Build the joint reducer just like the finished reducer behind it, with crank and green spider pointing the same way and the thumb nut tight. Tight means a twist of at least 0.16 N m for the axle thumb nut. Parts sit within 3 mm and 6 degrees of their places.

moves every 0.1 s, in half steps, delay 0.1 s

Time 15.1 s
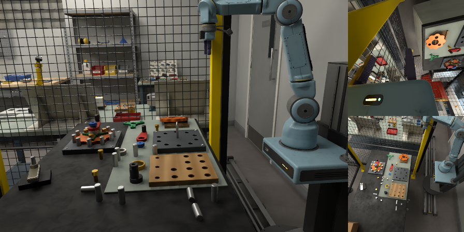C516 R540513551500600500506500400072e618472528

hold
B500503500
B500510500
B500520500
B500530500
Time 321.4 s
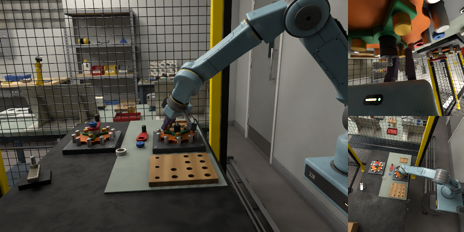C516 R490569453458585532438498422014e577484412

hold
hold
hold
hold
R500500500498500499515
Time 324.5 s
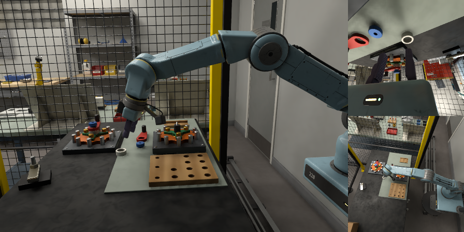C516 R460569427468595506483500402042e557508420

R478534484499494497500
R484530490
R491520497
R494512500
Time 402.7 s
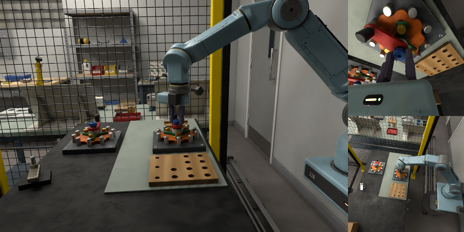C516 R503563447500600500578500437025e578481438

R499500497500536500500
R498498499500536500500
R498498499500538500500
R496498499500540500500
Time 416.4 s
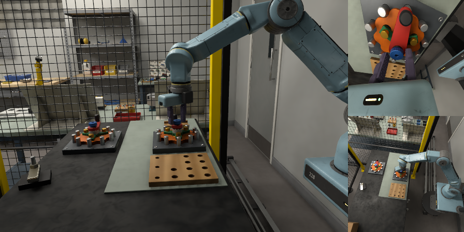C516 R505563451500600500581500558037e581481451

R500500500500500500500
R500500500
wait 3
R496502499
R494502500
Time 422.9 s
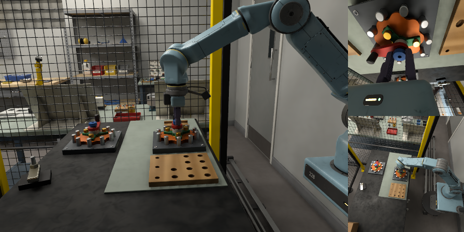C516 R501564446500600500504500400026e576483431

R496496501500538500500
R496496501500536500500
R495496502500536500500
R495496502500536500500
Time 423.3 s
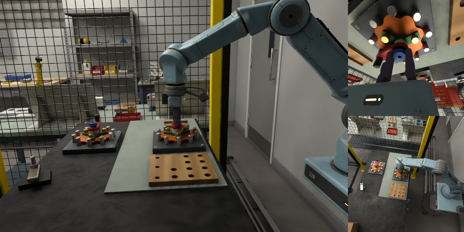C516 R500564446500600500476500403026e575484429

R495496502500538500500
R495496502502538501500
R495496502502536501500
R495496502500536500500
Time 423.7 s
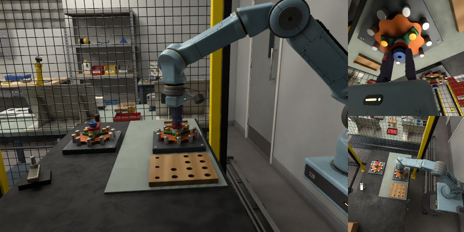C516 R500564446500600500450500414026e574485427

R494496504500538500500
R497496503500538500500
R497496503502536501500
R497496503502536501500
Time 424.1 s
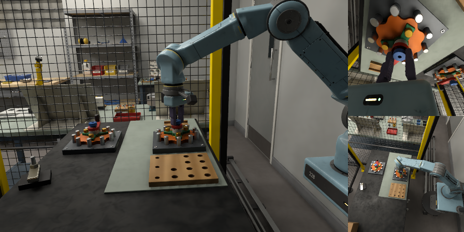C516 R499564447500600500428500431026e573486425

R497496503500536500500
R497496503500538500500
R497496503500536500500
R497496503500530500500
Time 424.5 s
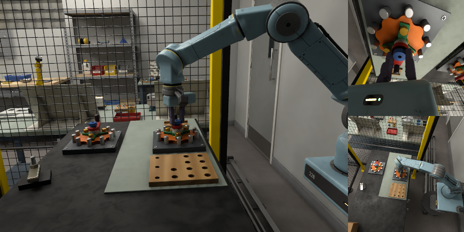C516 R498564448500600500411500454026e572487423

R497496501500520500500
R499496502500510500500
hold
hold
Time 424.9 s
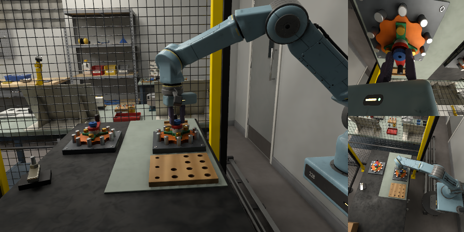C516 R498564448500600500407500463026e572488422

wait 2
R499496502500508500500
R499496502500518500500
R499496504500528500500
R499496504500534500500
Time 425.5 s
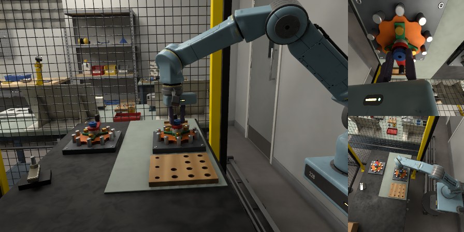C516 R498564448500600500403500474026e571488421

R499496504500538500500e495510484
R499496504500540500500
R499498504500538500500
R501498504500538500500
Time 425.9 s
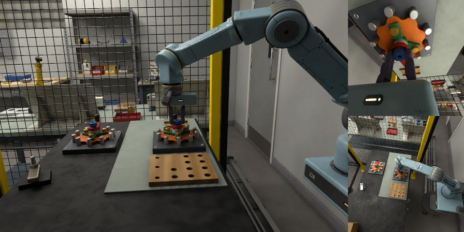C516 R498564449500600500400500503026e570490418

R501498504500538500500
R501498504500540500500
R501498503500538500500
R503498503500538500500
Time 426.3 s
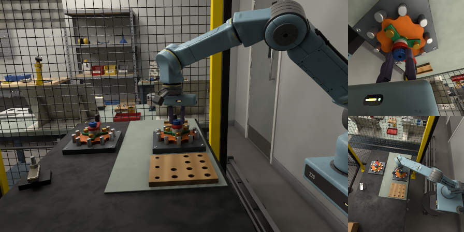C516 R498564450500600500405500531026e569492416

R503498503501538498500
R503498503501540498500
R503496503500538500500
R503496503500538500500
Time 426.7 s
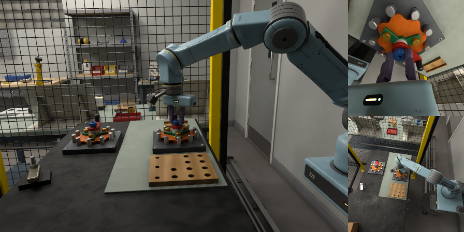C516 R498564451500600500418500557026e569493414

R503498503500538500500
R503498503500538500500
R503498503500540500500
R503496503500538500500
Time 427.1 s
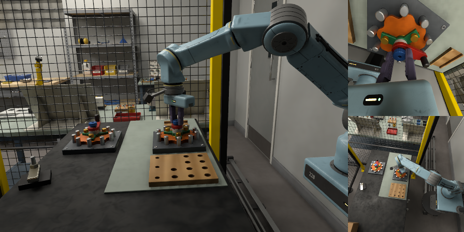C516 R499564452500600500438500579026e568495412

R503496503500538500500
R506496502500538500500
R506496502500538500500
R506496502500538500500
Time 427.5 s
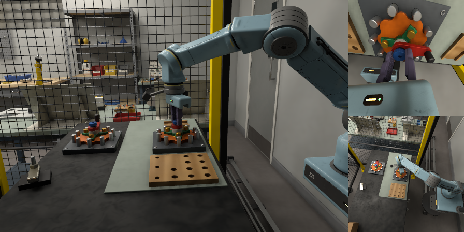C516 R500564452500600500463500593026e567496409

R506496502500540500500
R506496502500540500500
R504496501500538500500
R504496501500538500500
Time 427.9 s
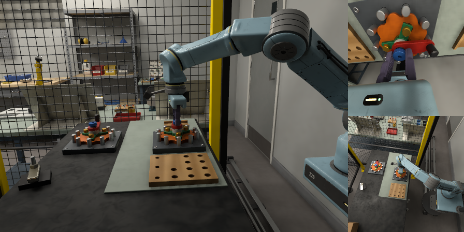C516 R501564452500600500492500600026e566499406

R504496501500538500500
R504496499500538500500
R504496499500538500500
R504496499500538500500
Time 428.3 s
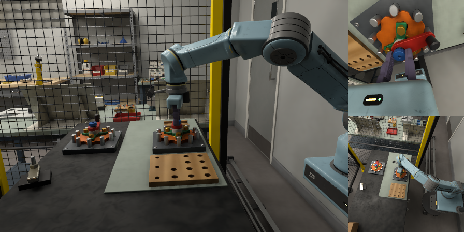C516 R501564452500600500520500598026e566501403

R504496499500538500500
R504496499500538500500
R503496499500530500500e494514485
R503496499500522500500
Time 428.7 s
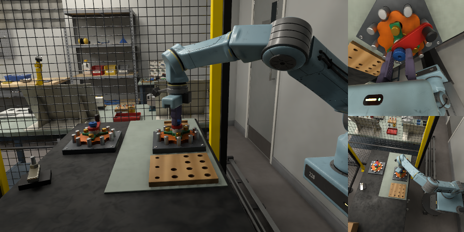C516 R502564452500600500545500589026e565504401

hold
hold
hold
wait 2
R502498501500506500500
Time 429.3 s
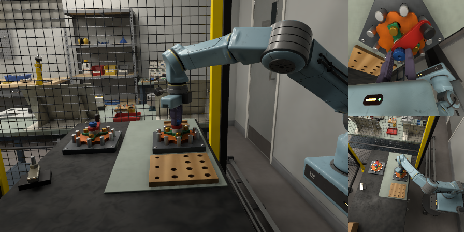C516 R502564452500600500550500587026e564504400

R503498499500512500500
R503498499500518500500
R503496497500524500500
R503496497500526500500
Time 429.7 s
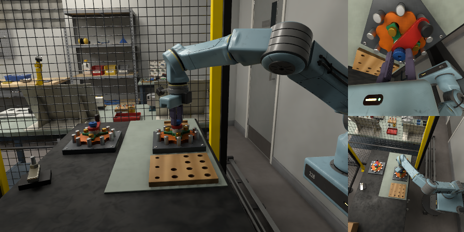C516 R503564452500600500561500580026e564506398

R503496499500524500500
R503496499500524500500
R503496499500526500500
R503496499500520500500
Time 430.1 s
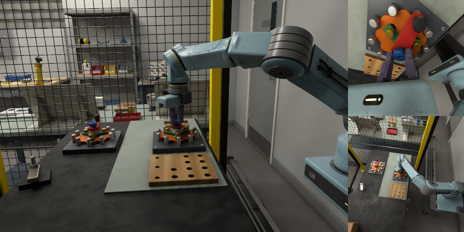C516 R503564452500600500574500567026e563508397

R501496498500514500500
R501496498500508500500
hold
hold
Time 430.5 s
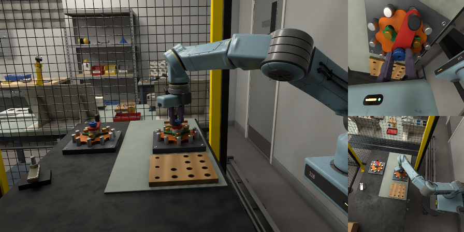C516 R503564451500600500579500562026e563509396

hold
hold
R500496500500500500514
R500496500500500500512
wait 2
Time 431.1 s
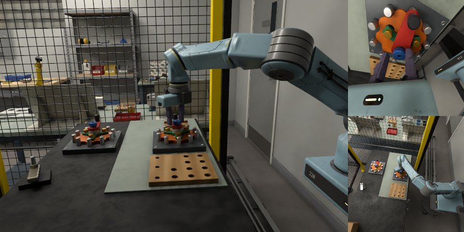C516 R504563451500600500579500562038e563509396

R500500500
R502500501
R504502501
R505502504
R505500504
hold
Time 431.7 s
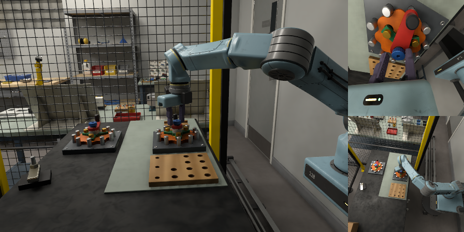C516 R504564452500600500579500562038e564508396

hold
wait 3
R500502500
hold
hold
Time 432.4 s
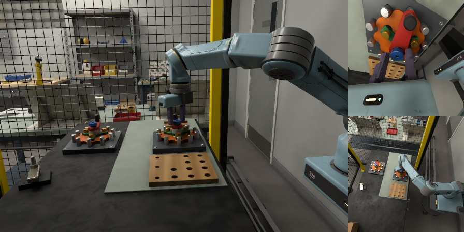C516 R504564452500600500579500562038e564508396

hold
R499500502500494500500
R499500502500484500500
R497500503500470500500
R494500506500458500500
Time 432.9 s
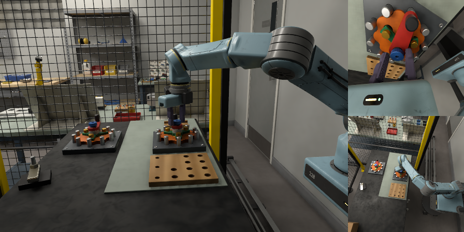C516 R504564452500600500573500568038e564507397

R492500506500446500500
R492500506500436500500
R490498503499430502500
R489498502500430500500
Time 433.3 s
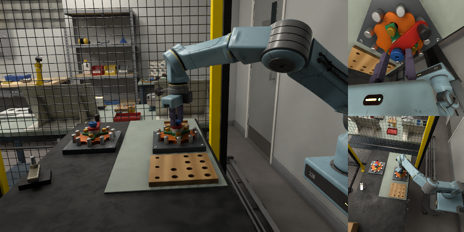C516 R503564454500600500538500593038e565502403

R489498501500430500500
R487500500500430500500
R489500501500432500500
R490500499500432500500
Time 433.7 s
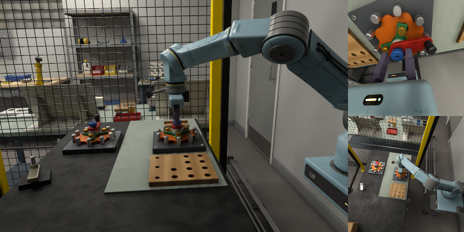C516 R500564454500600500486500599038e566498408

R489500496500430500500
R491500495500430500500
R492498493500430500500
R493498491498432499500
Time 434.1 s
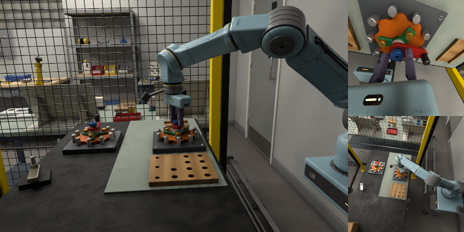C516 R498564453500600500438500578038e567494413

R493500491500432500500
R494500492500430500500
R497500490500430500500
R498500489500430500500
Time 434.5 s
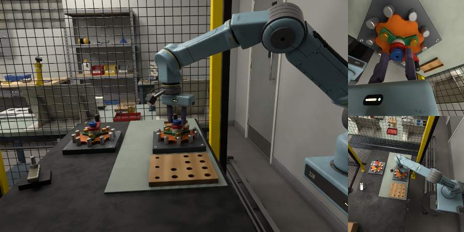C516 R497564451500600500407500536038e569492418

R500498487500430500500e507492511
R502498488500430500500
R501500490500432500500
R501500490500430500500
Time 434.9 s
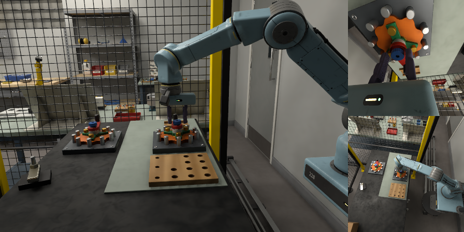C516 R497563448500600500401500484038e570490421

R503502491500430500500
R505502491500430500500
R507500492500430500500
R509500493500430500500
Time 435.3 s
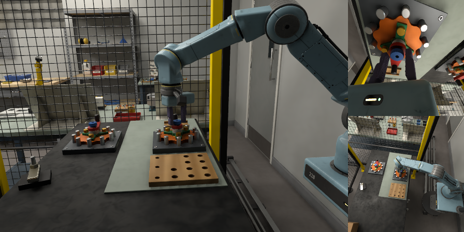C516 R498564446500600500423500436038e572487424

R509500493500432500500
R508500494500432500500
R510500497500432500500
R511500498500430500500
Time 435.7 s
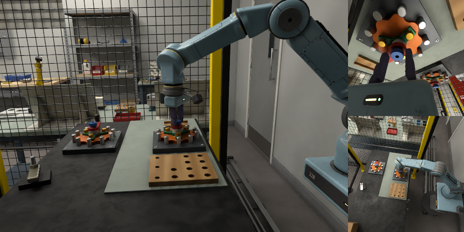C516 R499564445500600500465500406038e574485428

R513500498502430501500
R513502500502430501500
R510500501500430500500
R509500503500430500500
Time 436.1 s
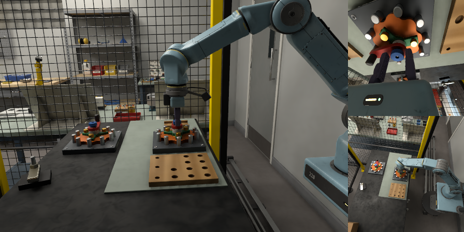C516 R502564445500600500517500401038e577482433

R509500505500430500500
R509500505500430500500
R508500507500430500500
R508498507500432500500
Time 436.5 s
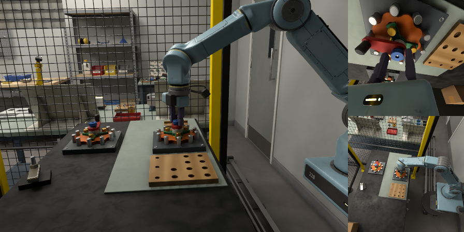C516 R504564446500600500565500424038e579481438

R506498508500440500500
R504500508500452500500
R502500505500466500500
R501500503500480500500
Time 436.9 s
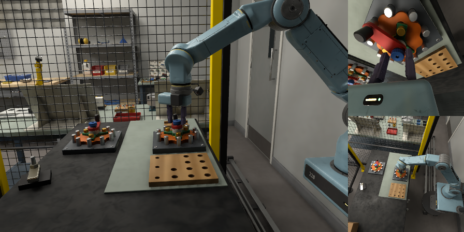C516 R505564447500600500590500456038e580480441

R501500503500490500500
hold
hold
hold
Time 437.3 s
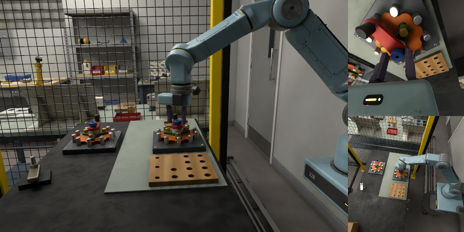C516 R505564448500600500593500463038e580480442

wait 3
R498500499
R496500501
R494500500
R495500502
hold
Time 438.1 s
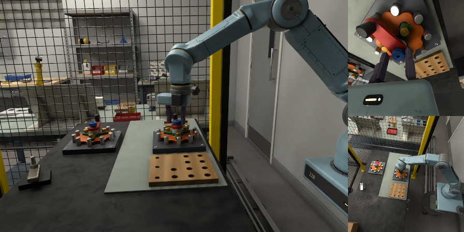C516 R504564448500600500593500463038e579481442

hold
R500500500500500500462
hold
hold
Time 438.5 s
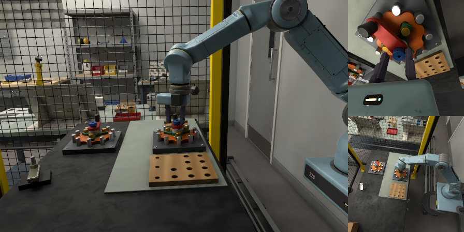C516 R504564448500600500593500463030e579481442

hold
hold
hold
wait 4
R499500497500508500500
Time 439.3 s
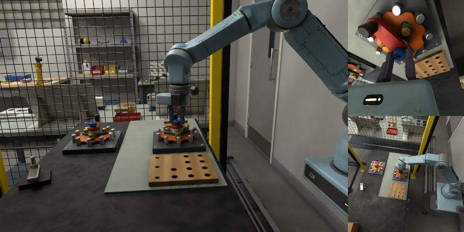C516 R504564448500600500593500463026e579481442

R499500497500518500500
R499500497500526500500
R498500495500534500500
R497500497500538500500
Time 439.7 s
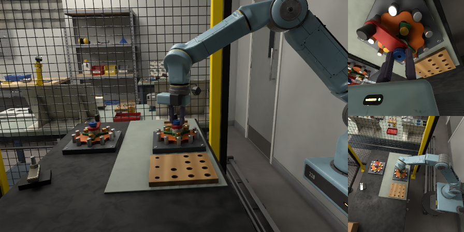C516 R504564448500600500586500449026e579481440

R497500497500538500500
R497500497500538500500
R497498497500538500500
R497498497500538500500
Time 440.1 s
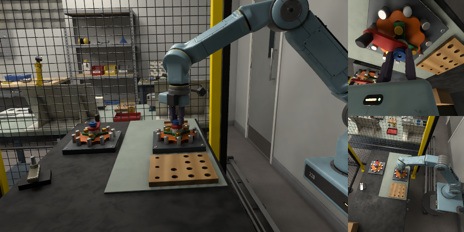C516 R503564447500600500568500427026e578481438

R495500496500538500500e496502482
R494498498500538500500e494502481
R496498499500538500500
R496500499500538500500
